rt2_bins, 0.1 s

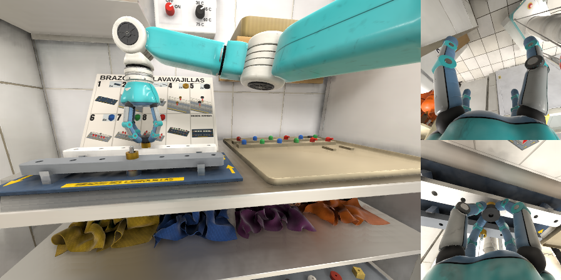R 533 -112 71, -2 0 -100, -83 -55 1, 25, tips 0 -19 124, 20 0 123, 0 20 123, -19 0 123. L 296 340 127, -1 0 -100, 0 -100 0, 126, tips 0 73 123, 73 0 123, 0 -73 123, -73 0 123. Base. Head -34 12. Camera 155 -52 134, 81 -55 -20, -56 -83 0

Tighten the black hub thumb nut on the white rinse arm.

0 128 128 128 127 128 90 234 128 128 128 128 128 128 128 128 128 128 128 128 128 128 128 128 128 128 0 128 128 128 128 128 128 128 128 128 128 128 128 128 128 128 128 128
